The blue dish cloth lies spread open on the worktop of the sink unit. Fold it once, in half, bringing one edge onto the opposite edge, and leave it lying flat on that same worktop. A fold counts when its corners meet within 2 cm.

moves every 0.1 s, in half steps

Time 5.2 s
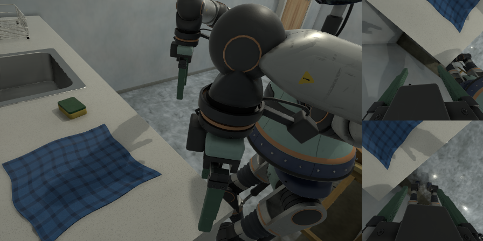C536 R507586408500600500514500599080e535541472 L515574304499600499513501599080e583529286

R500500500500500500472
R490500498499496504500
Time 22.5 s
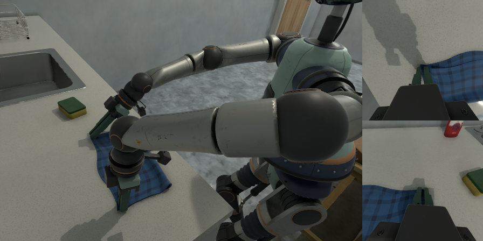C536 R438627396436569467457503590006e533576457 L475627335489599502459494591006e539537305

R503480505 L505480497
R507454506500500498526 L510452501500500500525
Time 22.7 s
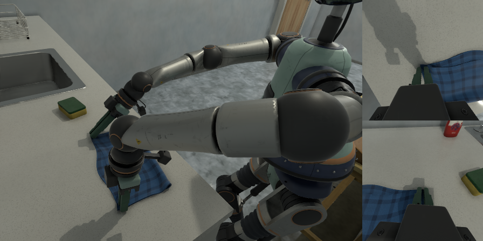C536 R438626397436569467457503590006e533575459 L475626335490599502459494591006e540536305

R520424509500500500500e492468548 L521424505
R536408513500500500539e494462564 L535410507500500500536
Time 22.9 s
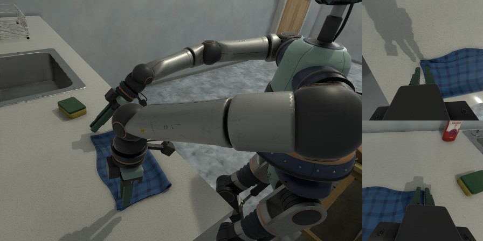C536 R439621397436570467457503590010e532571464 L476621335489599502459494591013e543533303

R550408523 L551410509
R560422525500500500526 L564422510500500498524
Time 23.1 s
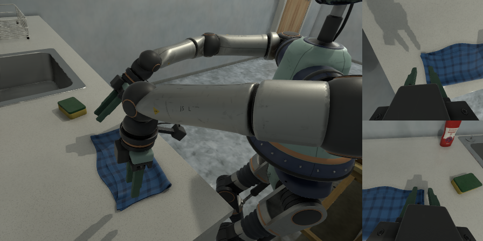C536 R445608400436569467458503591033e532566472 L483608336489599502459494591035e549529300

R556440523 L562440509e546490473
R549456519 L551458509
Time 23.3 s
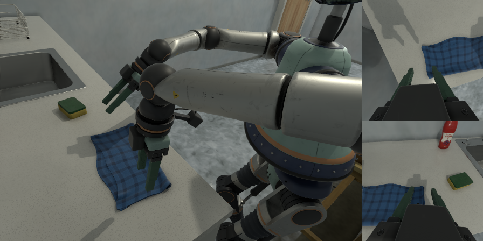C536 R450602402435569467458503591046e533562479 L488602337489599502459494591049e555528297

R528480511 L528480505
hold
